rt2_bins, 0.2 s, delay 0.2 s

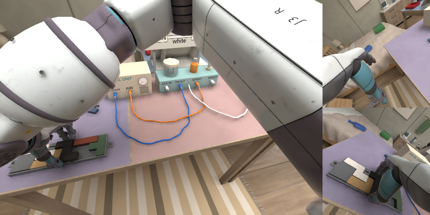R 566 235 832, 1 0 -100, 100 -7 1, 78, tips 22 8 153, 30 106 155, 6 107 155. L 721 570 983, 2 0 -100, -100 9 -2, 119, tips 21 14 152, 30 -128 154, 6 -130 155. Camera 257 -24 1235, 70 -21 -69, -29 -96 0

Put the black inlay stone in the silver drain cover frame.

0 128 128 128 128 128 128 80 129 127 128 128 129 128 128 129 128 128 128 128 128 128 128 1 128 128 128 128 128 128 128 128 128
